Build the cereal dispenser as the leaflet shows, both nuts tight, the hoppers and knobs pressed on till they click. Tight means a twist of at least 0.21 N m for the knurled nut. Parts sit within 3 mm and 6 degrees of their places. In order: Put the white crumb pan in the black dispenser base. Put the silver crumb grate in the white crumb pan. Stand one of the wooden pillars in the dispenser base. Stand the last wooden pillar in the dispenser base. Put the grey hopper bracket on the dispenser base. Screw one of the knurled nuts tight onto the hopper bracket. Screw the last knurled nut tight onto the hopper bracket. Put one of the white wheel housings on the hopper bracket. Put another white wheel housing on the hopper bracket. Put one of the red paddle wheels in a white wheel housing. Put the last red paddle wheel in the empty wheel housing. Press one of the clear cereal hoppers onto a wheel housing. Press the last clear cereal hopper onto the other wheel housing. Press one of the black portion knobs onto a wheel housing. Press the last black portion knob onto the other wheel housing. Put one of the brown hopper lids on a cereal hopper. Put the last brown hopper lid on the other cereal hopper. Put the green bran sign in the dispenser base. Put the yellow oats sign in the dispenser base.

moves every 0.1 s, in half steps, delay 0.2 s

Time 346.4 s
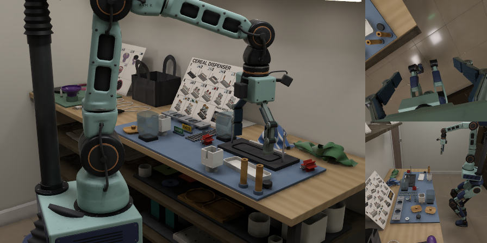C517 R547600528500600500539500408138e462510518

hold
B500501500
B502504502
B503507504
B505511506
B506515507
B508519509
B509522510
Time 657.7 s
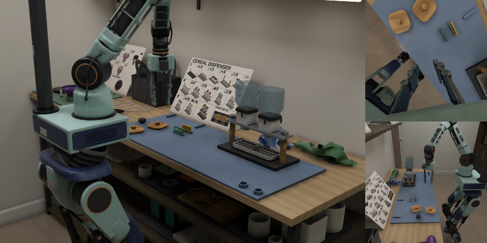C517 R481616698500600500594500535044e482499623

R495502509499494498504
R488502518496486495500
R480504530492478490500
R474504537491472489500
R472504542491468489500
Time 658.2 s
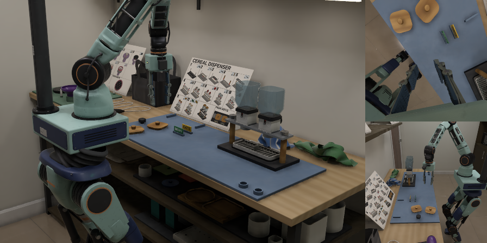C517 R480616700503600498591498542048e482500625

R473504544490466487500
R472504546490466487500
R470506547490466487500e499520570
R471506545490466487500
R473504544490466487500
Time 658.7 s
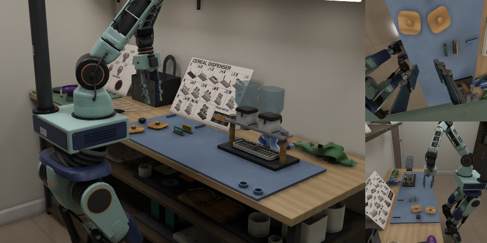C517 R472617712516598492573494568048e481502644

R471504545490466487500
R469506545490466487500
R469508545491466489500
R470506547490466487500
R473506546491466484500e477526559
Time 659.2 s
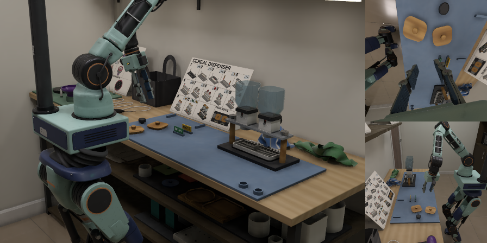C517 R464619724531594489548494588048e478508662

R475508543493468483500
R476510540493470483500
R477514540494472481500
R479520539496474476500
R480524534497476473500
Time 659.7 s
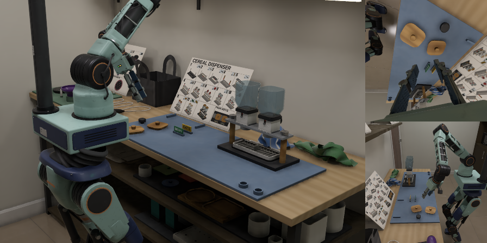C517 R456621736547588493519497598048e470515678

R483528531501480471500
R486528530502482469500
R489530531503482466500
R489530531503482466500e445550551
R488530529504482468500
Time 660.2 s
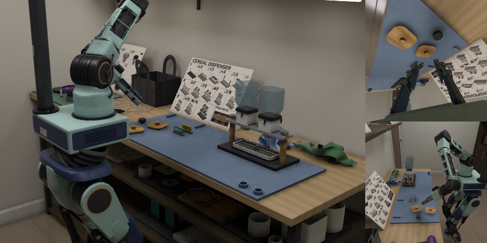C517 R452628745570572504498496600048e456523693

R488530529504482468500
R488530529503480466500
R488532529503480466500
R487532527501482467500
R489532526503484471500e436560524
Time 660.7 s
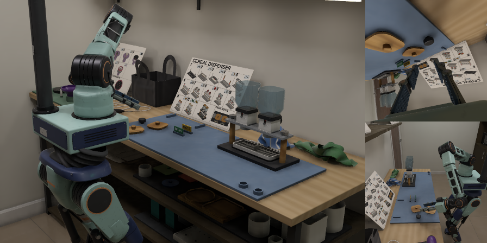C517 R449636753586547519480497598048e440537706

R497540519502488480500e443550515
R505546511502494488500
R507544506
R505534502
R504520498
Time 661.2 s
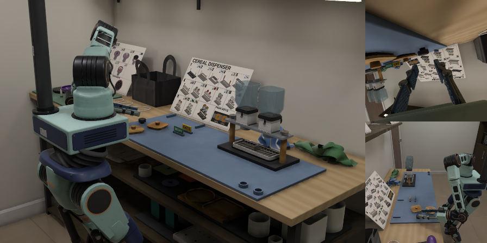C517 R448647758592528528470500596048e425553711

R502506499
hold
hold
R505508502
R512516504
R515520505
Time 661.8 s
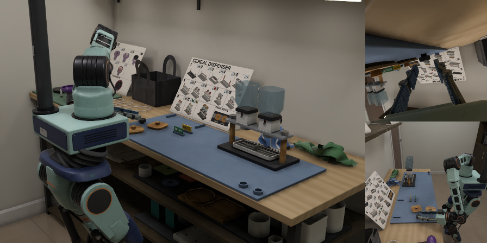C517 R449650758592528529470500595048e424557712

R515516505
R512512504
R510510504
R509508505
R510506502
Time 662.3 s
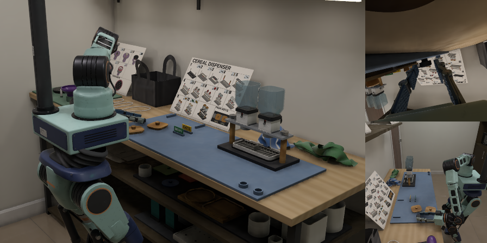C517 R452654759592528529470500595048e426560712

hold
hold
hold
R499500503500498500484
hold
